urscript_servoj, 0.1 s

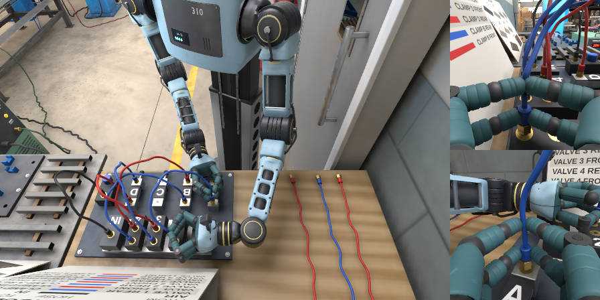R joints -7 -7 -47 78 -16 11 96, 383 212 938, 64 76 -1, 76 -64 -1, 1, tips 18 -10 132, 19 7 132, -19 12 131, -19 -10 131. L joints 12 13 8 65 104 -71 -13, 550 188 952, 53 -85 -2, -85 -53 -3, 0, tips 19 6 109, 19 -7 108, -19 -11 109, -19 10 108. Torso joints 806. Base. Camera 670 483 1591, -52 -38 -77, -53 84 -6
servoj([-0.1283, -0.1289, -0.8243, 1.3618, -0.2728, 0.1927, 1.6708]) # right
rq_move(253) # right
set_thumb([0.018, -0.010, 0.132]) # right
set_index([0.019, 0.007, 0.132]) # right
set_middle([-0.019, 0.012, 0.131]) # right
set_ring([-0.019, -0.010, 0.131]) # right
servoj([0.2041, 0.2303, 0.1460, 1.1360, 1.8126, -1.2454, -0.2249]) # left
rq_move(255) # left
set_thumb([0.019, 0.006, 0.109]) # left
set_index([0.019, -0.007, 0.108]) # left
set_middle([-0.019, -0.011, 0.109]) # left
set_ring([-0.019, 0.010, 0.108]) # left
set_torso([0.806])
set_base([0.000, 0.000, 0.0000])

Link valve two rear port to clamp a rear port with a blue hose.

servoj([-0.1206, -0.1354, -0.8190, 1.3257, -0.2703, 0.2034, 1.6691]) # right
rq_move(255) # right
set_thumb([0.018, 0.020, 0.113]) # right
set_index([0.019, -0.033, 0.099]) # right
set_middle([-0.019, -0.028, 0.102]) # right
set_ring([-0.019, 0.029, 0.101]) # right
servoj([0.2219, 0.2242, 0.1453, 1.0805, 1.8137, -1.2539, -0.2576]) # left
set_thumb([0.019, -0.006, 0.097]) # left
set_index([0.019, 0.010, 0.091]) # left
set_middle([-0.019, 0.009, 0.091]) # left
set_ring([-0.019, -0.008, 0.091]) # left
set_torso([0.805])
set_base([0.000, 0.000, -0.0002])
